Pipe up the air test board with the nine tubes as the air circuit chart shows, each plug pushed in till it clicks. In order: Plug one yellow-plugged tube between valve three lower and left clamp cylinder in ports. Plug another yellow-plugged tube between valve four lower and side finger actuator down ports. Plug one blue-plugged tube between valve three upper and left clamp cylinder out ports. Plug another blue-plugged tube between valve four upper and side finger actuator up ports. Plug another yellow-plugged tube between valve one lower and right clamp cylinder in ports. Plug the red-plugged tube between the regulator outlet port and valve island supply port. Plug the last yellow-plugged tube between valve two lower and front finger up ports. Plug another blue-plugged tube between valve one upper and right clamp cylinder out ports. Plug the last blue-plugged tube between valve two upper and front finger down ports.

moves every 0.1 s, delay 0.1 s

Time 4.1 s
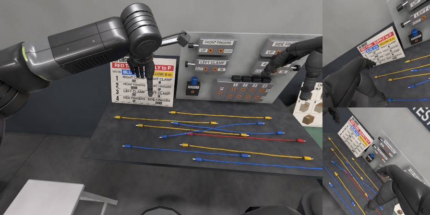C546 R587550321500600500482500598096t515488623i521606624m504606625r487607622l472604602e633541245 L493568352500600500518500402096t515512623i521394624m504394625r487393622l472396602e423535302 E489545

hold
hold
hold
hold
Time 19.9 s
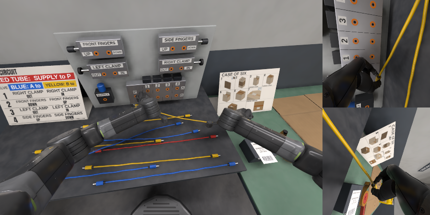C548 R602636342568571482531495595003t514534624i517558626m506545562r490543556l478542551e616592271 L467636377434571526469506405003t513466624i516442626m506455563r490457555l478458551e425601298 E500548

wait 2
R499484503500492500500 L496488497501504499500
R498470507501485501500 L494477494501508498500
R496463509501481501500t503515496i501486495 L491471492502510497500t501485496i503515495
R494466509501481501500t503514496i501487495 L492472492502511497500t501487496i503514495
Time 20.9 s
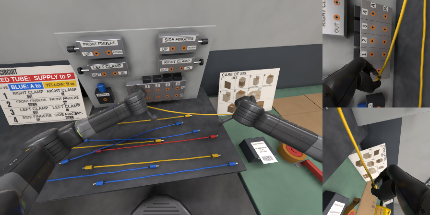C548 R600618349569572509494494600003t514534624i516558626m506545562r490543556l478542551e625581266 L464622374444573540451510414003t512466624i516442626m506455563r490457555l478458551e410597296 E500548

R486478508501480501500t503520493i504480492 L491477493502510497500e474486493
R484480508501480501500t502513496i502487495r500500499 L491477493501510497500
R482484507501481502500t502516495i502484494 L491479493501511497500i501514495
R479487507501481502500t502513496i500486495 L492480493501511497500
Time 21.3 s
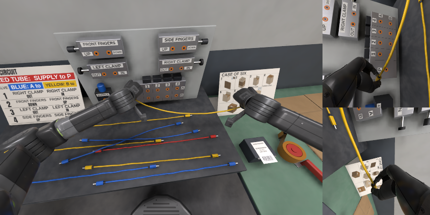C548 R594610354562573527467492594002t514534624i519558626m506545562r490543556l478542551e628575263 L461613372453573549439514422003t513466624i517442626m506455563r490457555l478458551e400592293 E500548

R478489507501481502500t503514496 L492481493501510497500t502485495i501515494
R476492507501481501500t502513496i502487495 L492481494502510497500t503486496i502514495
R474495507501481501500t502516495i502484494 L491483494502510497500
R472497507501480501500t502518494i502481493 L491483493501511497500
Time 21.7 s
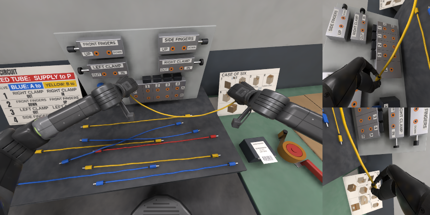C548 R585606358551574544444491582003t514534624i517558626m506545562r490543556l478542551e630572262 L459605370464574557429518432003t512466624i516442626m506455563r490457555l478458551e391587289 E500548

R469500506501480502500t502513496i502487495 L492484493501511497500
R467502506500481502500t502514496i502485495 L492485494502510498500
R466506506500481502500t502513496i502487495e495501512 L492486494502510498500
R464507506501481501500 L491486494501511497500
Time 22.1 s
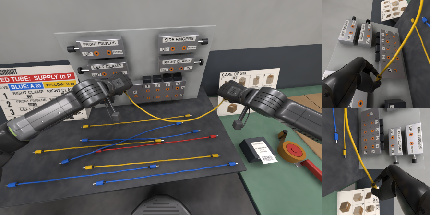C548 R573606361536574556424489564003t514534624i516558626m506545562r490543556l478542551e629573264 L456599368476574563420522444003t513466624i517442626m506455563r490457555l478458551e383582283 E500548

R462511506501480501500t502515495i502485494 L491488494501511497500
R459513505501481502500t502513496i502487495 L491489494501510497500t503485495i501515494
R458516506501481502500t502515496i502485495 L492490494501510497500t503486496i501514495
R456518505501481502500t502513496i502487495 L492490494501510497500
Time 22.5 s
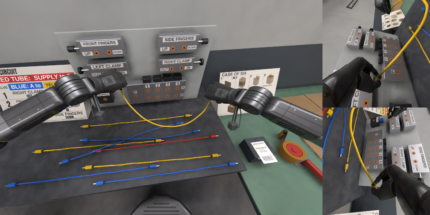C548 R557610365518574564410487541003t514534625i516558625m506545562r490543556l478542551e625575270 L454594366488573567414526457003t513466624i517442626m506455563r490457555l478458551e377576277 E500548

R456520505501481501500t502515496i503485495 L492492494501510497500
R454521505501482501500t502513496i503486495 L492493494501510498500
R454523504500482501500i502487495 L493494494501510498500
R454524504500483502500 L494494495502510497500
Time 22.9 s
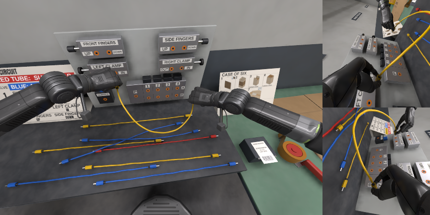C548 R538619367500574568402485516003t514534625i517558626m506545562r490543556l478542551e618579280 L451591364500572569409529470003t513466625i516442626m506455563r490457555l478458551e372570272 E500548

R457523506501484501500t502515495i502485494 L494495497501509497500
R461521507501486501500t501513496i502487496 L494495500501507498500
R468517510501489501500t502516494i503484494 L495496504501506499500e499495500
R475514512501492501500t502513496i502487496 L496497508501504499500e501498503
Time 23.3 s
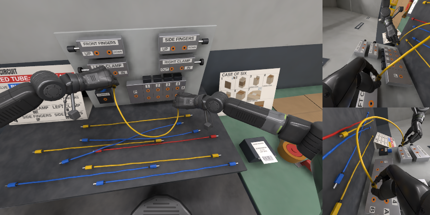C548 R519629370483573566402484493003t514534625i516558626m506545562r490543556l478542551e608581291 L449589363511571570407533481003t513466625i516442626m506455563r490457555l478458551e370567268 E500548

R483508515500495501500i502486495 L497498513500503499500e504501508
R489504517500497500500 L498498516
R495501520 L498498519500501500500
R497500520 L498499519
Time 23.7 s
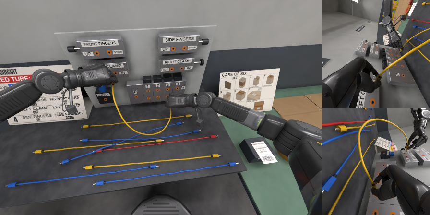C548 R511633376477573564403483485003t514534624i516558626m506545562r490543556l478542551e598587296 L447588368516570569407534486003t513466625i516442626m506455563r490457555l478458551e371567271 E500548

R499499513 L499499513
hold
hold
hold
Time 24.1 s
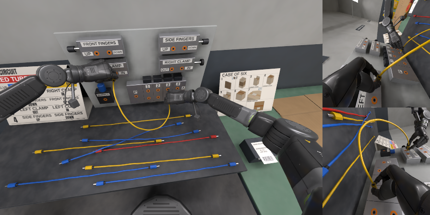C548 R510634382477573564403483485003t514534624i516558626m506545562r490543556l478542551e593588298 L447589374516570569407534486003t513466625i516442626m506455563r490457555l478458551e374569274 E500548

hold
hold
R502499500 L502499499
L503499499
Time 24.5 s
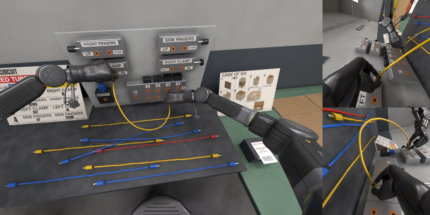C548 R510634382477573564403483485003t514534624i516558626m506545562r490543556l478542551e593588298 L446588374516570569407534486003t513466625i516442626m506455563r490457555l478458551e374569275 E500548

hold
hold
hold
hold
R501499499
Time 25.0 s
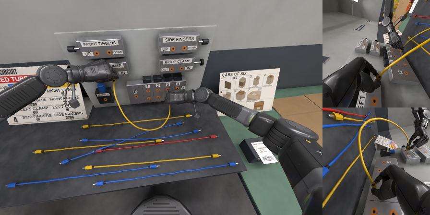C548 R510634382477573564403483485003t514534624i516558626m506545562r490543556l478542551e593588298 L447588374516570569407534486003t513466625i516442626m506455563r490457555l478458551e374569275 E500548

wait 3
R501499501501503500500 L500497503498498500500
R501499503501505500500 L500496506496496500500
R500498505501504501500 L500497507
R500498505t501513496 L500499506
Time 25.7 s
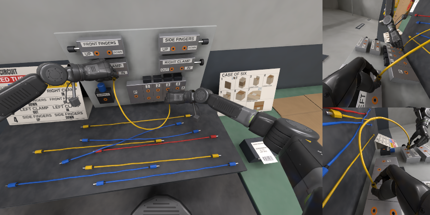C548 R511634383480573566402483488003t514534624i516558626m506545562r490543556l478542551e593587298 L447588375514572568408534483003t513466625i516442626m506455563r490457555l478458551e374568276 E500548

R500499505502501500500 L500500505502499500500
R500499505503501500500 L500499504505498500500
R500499505504501500500t501514495i503485494 L500500504507497501500
R501499507504501501500t500517494i503482493 L499500504507498501500
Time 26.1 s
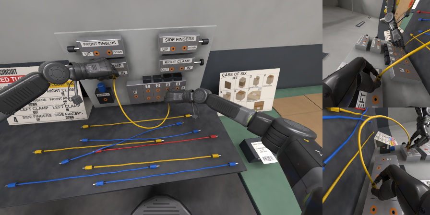C548 R510634385481571567402483490003t514534624i516558626m506545562r490543556l478542551e592588299 L446588378513571569408534482003t513466625i516442626m506455563r490457555l478458551e375568277 E500548

Rt500520493i503480492 L499500504505499501500t504485495
Rt500522492i503478491 L499500503t504482494i503517494
Rt502525491i504476489 Lt503479492i503520492
R502498503501500500500t503527489i505473487 L499499502t503477491i503522490
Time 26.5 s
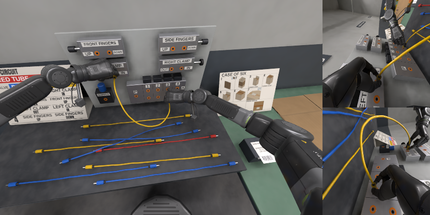C548 R510634387480569570402482490002t513534624i516557625m506545562r490543556l478542551e591589299 L446588379511566574408535482003t514466625i517442626m506455563r490457555l478458551e375569277 E500548

Lt503475490i504525489
Lt504473488i504527487
R501498501
Lt506473488i504527487
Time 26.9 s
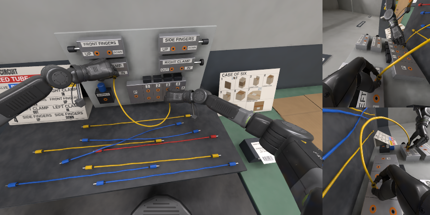C548 R510634387480569570402482490002t512534624i517557626m506545562r490543556l478542551e591590299 L446588379510566574408535482002t513465624i517442626m506455563r490457555l478458551e375569277 E500548

Lt506473489
Rt505529487i505471485 Lt506471487i504529485
R501498503t507539479i507462476 L499498503t508461479i507538476
R502498505t507540478i508461475 L497498507t509459477i508539475
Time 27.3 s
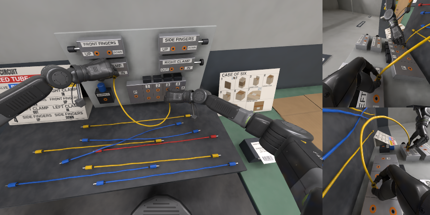C548 R510634387480569570402482490002t512534624i517557626m506545562r490543556l478542551e591590299 L446588379510566574408534482002t513465624i517442626m506455563r490457555l478458551e375569277 E500548

R502498506t507540478 L497498507i508539475
L497498506
Li508540475
Lt508460478
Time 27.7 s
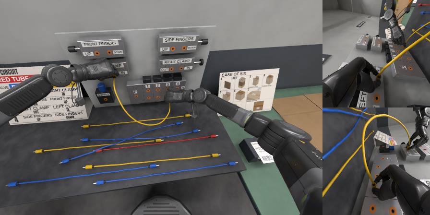C548 R510634388480569570402482489001t512535624i516558625m506545562r490543556l478542551e590590300 L446588381511566574408534483001t513464624i517442626m506455563r490457555l478458551e375570279 E500548

hold
hold
R501499507 L497499507
R501499510 L496499509
R501498512 L496499511
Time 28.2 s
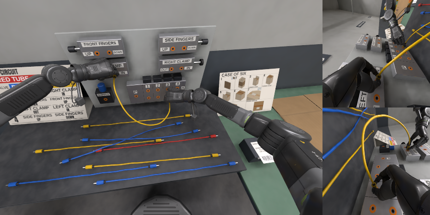C548 R510634388480569570402482489001t512536624i516558625m506545562r490543556l478542551e590590300 L446588381511566574408534483001t513464624i517442626m506455563r490457555l478458551e375570279 E500548

R501498513 L496499513
R501499514 L496499514
R501499514 L496499513
hold
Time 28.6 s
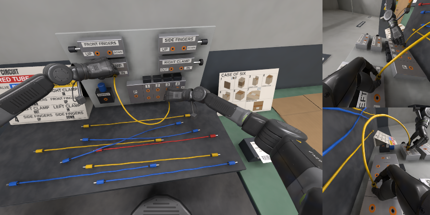C548 R510634390480569570402482489001t513536624i516558626m506545562r490543556l478542551e588591301 L445588383511567574408534483001t514464624i517442626m506455563r490457555l478458551e376571281 E500548

R502499511 L496499511
hold
hold
hold
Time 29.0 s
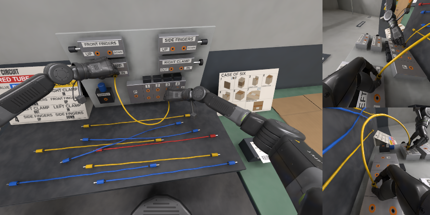C548 R510634391480569569402482489001t513536624i516558626m506545562r490543556l478542551e587591302 L445588383511567574408534483001t514464624i517442626m506455563r490457555l478458551e377571282 E500548

R501499504e506494500 L498498504
R501499497 L501498498
R501499496 L501498496
R501498496t508539478 L501498495
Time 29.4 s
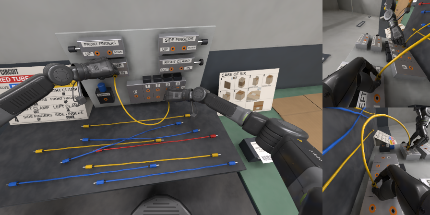C548 R510634389480569570402482490001t513536623i516558626m506545562r490543556l478542551e589589301 L446588382510566574408534482001t514464624i517442626m506455563r490457555l478458551e376570279 E500548

R501498496
hold
Lt508464481i508538478
Lt509460478i509541474
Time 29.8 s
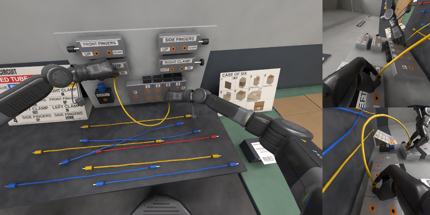C548 R510634387480569570402482490001t512536623i516558626m506545562r490543556l478542551e591589299 L446588380510566574408535482001t513464624i516442626m506455563r490457555l478458551e375570277 E500548

hold
Rt505521492i504478491 L501497497500500500500t504478491i504523490
Rt501500500i500499500 Lt500501500i500501500
Rt500499500i500501500 Li500499500
Rt500499500i500501500 Lt500501500i500499500
Rt500499499i500501499 Lt501501499i500499499
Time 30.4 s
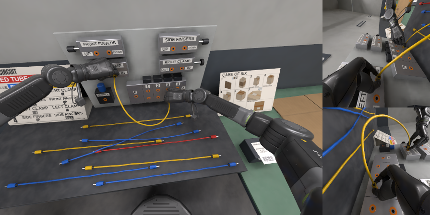C549 R510634387480568570402482490004t511534624i515560626m506545562r490543556l478542551e591589298 L446588379510566574408535482004t512466624i516440626m506455563r490457555l478458551e375569276 E500548

Rt501498499i500502499 L501498498t501502499i500498499
Rt502492500i500508499m500499504r500498504l500499503 Lt501508500i499493499m500502503r500502504l500501503
Rt503493501r500499504 Lt502507501i499492500m500501503
Rt502495501i499504500m500499508r500498507l501498506 Lt502505501i499496500m500501508r500502507l501502506
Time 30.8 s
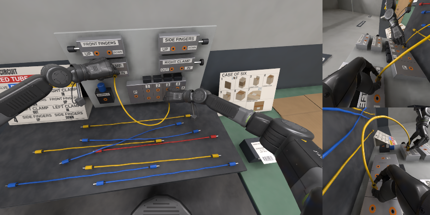C548 R510634387480568570402483490008t512531623i516563625m506545563r490543556l478542551e591589299 L446588380510566574408535482008t513469623i516437625m506455563r490457556l478459551e375569277 E500548

Rr500500504l500499503 Lm500500505r500500504l500501504
R502494496t501500500m500500503r500500504 L500494495t501500500r500500503l500500503
R505485491t501501500i500499500m500500502r500500502l500500502 L498486489m500500502r500500502l500500502
R507478487m500500502r500500502 L495479485m500500502r500500502
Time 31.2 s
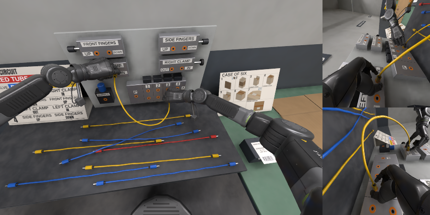C548 R510633386480569570402482490015t514526624i515568625m506543570r490541563l478540556e592588299 L446588379511566574408535482015t515474624i515432625m506456570r490459562l478460557e375569276 E500548

R507476484r500500502 L495477483m500500502r500500502
R505481487m500500502l501500502 L496482486m500500502r500500502l501500501e493489491
R503489493m500500502r500499501 L499490493m500500502
Rm500500502r500499501 L500497498m500500502r500501501
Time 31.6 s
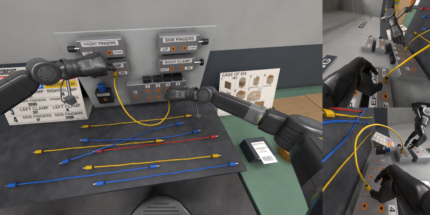C548 R512625382480568570402483490013t515527624i515567625m507543572r490541565l478540558e599582298 L444580374510566575408535482014t515474624i515432625m507457572r490459565l478460558e372565272 E500548

Lm500500502r500501501l500501501
hold
hold
hold
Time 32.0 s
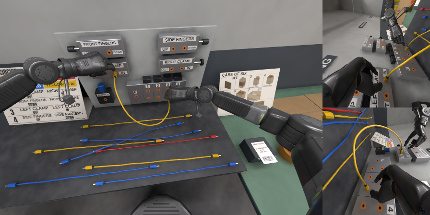C548 R513625381480569570402483490013t515527624i515567625m507543574r490540566l479540559e599582297 L443579373510566574408535482014t515474624i515433625m507457574r490460566l479461559e371564272 E500548

L501498498
R501498499 L501498498
hold
hold
hold
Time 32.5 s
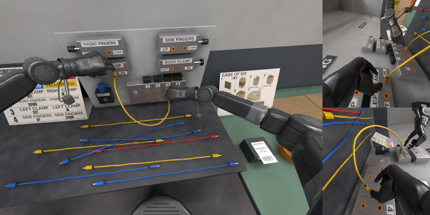C548 R513624381480569570402483490013t515527624i515567625m507543574r490540566l479540559e599582297 L443579373510566574408535482014t515474624i515433625m507457574r490460566l478461560e371564272 E500548

R513498499499507499500t500502500i500498500 L501496496499497501500i500501500
R525498499499514499500t500501500i500499500 L501494494499494501500t501492498i501508498m500500499r500500499l501499499
R530496499499518499500t501506499i501494499 L500495492499492501500t500500501i500501500m500499500r499500500l501500500
R527496498499519500500t501515496i502485496m500500497r500500497l500500498 L499498491499491501500t501491498i502510498m500500499r500500499l500500499
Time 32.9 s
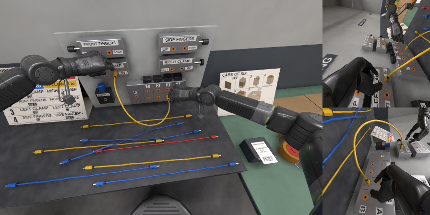C548 R519624381490569571401484502012t515528624i515566625m507543574r490540566l479540559e603579296 L443578372506567574409534477009t515471623i516436625m507457574r490460566l479461559e371563271 E500548

R525495498499520499500t500502500i500498500m499500500r501500500l500499500 L497500491498490501500t499503501i499498501m500500501r500500501l500500501
R523496498499520499500t499495501i499504501r500500501 L495502492498489501500t500495499i500504499m499500500r500500499l500499500
R519495497499520499500m500500502 L493505492498488502500t500504501i499495501m500500501r500500501l500500501
R516495495499520499500t500495501l500500501 L491509492498487502500t500502501
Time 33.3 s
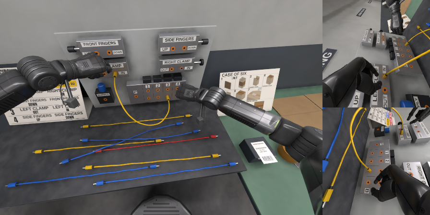C548 R530623381510571570405485529007t515531624i515563625m506543574r490540566l479539559e605586290 L441579369494569572413532463006t515469624i516439624m506457574r490460566l479461559e370563270 E500548

R513495494499520498500 L489512492497485502500
R510496494499520498500 L488515491497484502500
R507497493499520498500 L486517491497483502500
R505498492500520499500 L485520491497482502500
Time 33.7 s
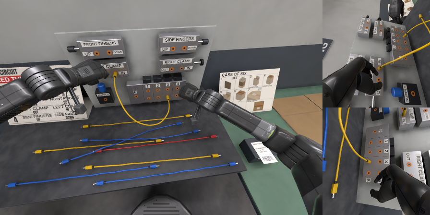C548 R535621379530572563417488554011t515528624i515565625m507543574r490540567l478539560e603594287 L435585366478571567422527444010t515471625i515435625m507457574r490460567l478461560e370565268 E500548

R503500492499519499500 L484522492497482503500e502506502
R502501493499518498500 L483525492497482503500
R502502493499517498500e481507508 L482525492497481503500
R501503493499517498500 L481528492496481503500
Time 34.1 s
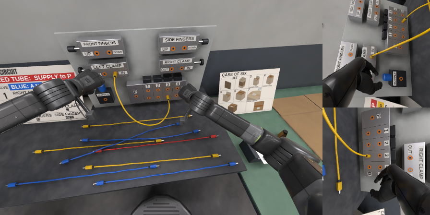C548 R537622376547572552434490574011t515528624i515565625m507543574r490540567l478539560e596599289 L427594362460573555438523425010t515471625i515435625m507457574r490460567l478461560e370568268 E500548

R500504494499516499500 L480528492496481503500
R499506495499515499500 L480530492496481503500
R499507495499515499500 L480530493497480503500
R498508496499514499500 L479531493497480503500
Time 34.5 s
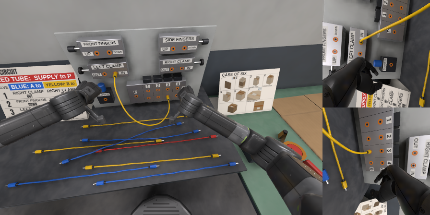C548 R538624373558572539452492587011t515528624i515565625m507543574r490540567l478539560e588602291 L418607359444574538460516410011t515471625i515435625m507457574r490460567l478461560e372574270 E500548

R498510496499514499500 L479532493497481503500
R499511497500513499500 L479532493496481503500
R500512497500513499500 L478532494496481503500
R500512498499513499500 L478532494497481503500
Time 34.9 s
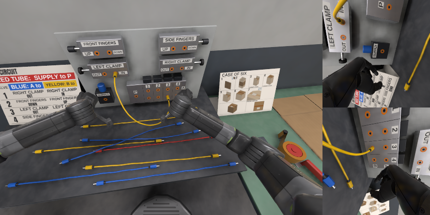C548 R537628371565571526470493595011t515528624i515565625m507543574r490540567l478539560e579605293 L409620356434573517485510402011t515471625i515435625m507457574r490460567l478461560e376580272 E500548

R500514499499513499500 L477533494497481503500e510513507
R499514499499512499500 L478532494497482503500
R500509499500507499500 L486521496498488502500
hold
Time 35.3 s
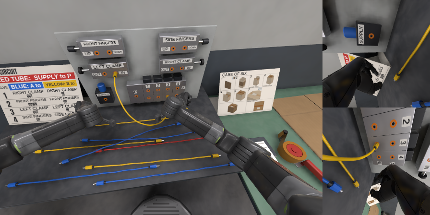C548 R537634371570571513487495599011t515528624i515565625m507543574r490540567l478539560e571607294 L399634353429571497511506401011t515471625i515435625m507457574r490460567l478461560e380586275 E500548

L500498499500499500500
hold
L501498499
hold
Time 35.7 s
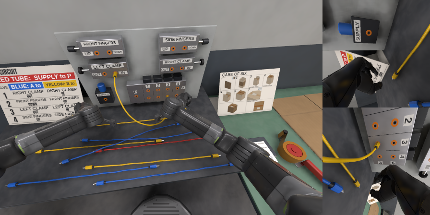C548 R537634371570570513487494599011t515528624i515565625m507543574r490540567l478539560e570607294 L399635353429571495513506401011t515471625i515435625m507457574r490460567l478461560e381587275 E500548

hold
R500500500 L501500501
hold
R501500500
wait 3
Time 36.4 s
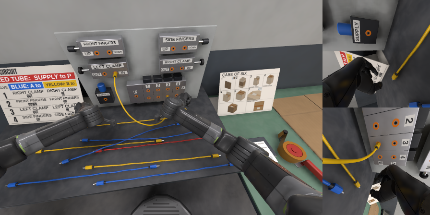C548 R537635371570570513487494599011t515528624i515565625m507543574r490540567l478539560e570607294 L399635353429571495513506401011t515471625i515435625m507457574r490460567l478461560e381587276 E500548

R501511499 L500510499
R501523499 L500521499
R501528498 L501526499
R502523499500500501500 L501523499
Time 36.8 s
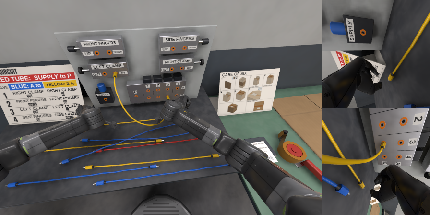C548 R537641371570570513487494599011t515528624i515565625m507543574r490540567l478539560e569609293 L398641353429571495513506401011t515471625i515435625m507457574r490460567l478461560e382589275 E500548

R502521499e499503497 L501520499
R501518499 L501518499
R501515499 L501515499
R501512499 L501511499
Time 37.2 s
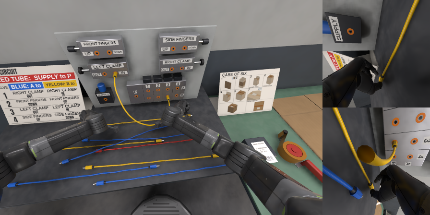C548 R537650371570571513488495599011t515528624i515565625m507543574r490540567l478539560e568611291 L398649353429571495513506401011t515471625i515435625m507457574r490460567l478461560e384593275 E500548

R501506499 L501505499
hold
Lt502501500
hold
Rt503499500 Lt503501500
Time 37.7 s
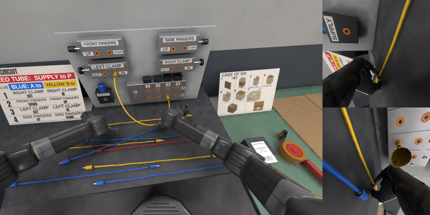C548 R537652371569571513487494599010t513529624i515565625m507543574r490540567l478539560e567611291 L398651354429571495513506401010t513471624i515435625m507457574r490460567l478461560e385594275 E500548

Rt502504500i500496500 Lt502495500i500504500
hold
Ri500496500 Li500504500
Rt502504500i500496500 Lt502495500i500504500
Rt502504500i500496500 Lt502495500i500504500
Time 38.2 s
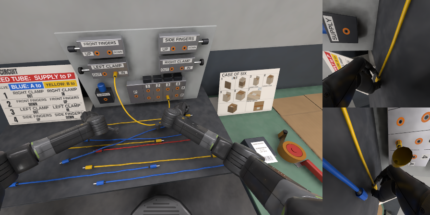C548 R537652371569571513487494599006t513531624i515561625m507543574r490540567l478539560e567611291 L398651353429571495513506401005t513468624i515439625m507457574r490460567l478461560e385594275 E500548

Rt502504500i500495500 Lt502497500i500503500
Rt502501500i500498500 Lt503490497i502509497m500500499r500500498l501500499
Rt503510497i502489496m500500499r500500498l501500499 Lt504481492i503518492m500500497r500500497l501500497
Rt504520493i504480492m500500497r500500497l501500497 Lt505473489i505525488
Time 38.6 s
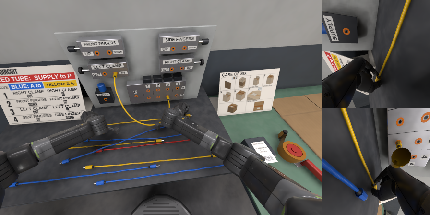C548 R537652371569571513487494599004t513532624i515560626m507543574r490540567l478539560e567611291 L398651353429571495513506401003t513466624i516441626m507457574r490460566l479461560e385594275 E500548

Rt505527489i505474487 Lm500500497r500500497l501500497
R502496495m500500497r500500497 L502494495i505525489m500500497r500500497l501500497
R501487487i504474488m500500497r500500497l501501497 L504485488m500500497
R502480477t504523491i503478490m500500497 L506478478t504478491i504521491m500500497r500500497l500500498e488489492
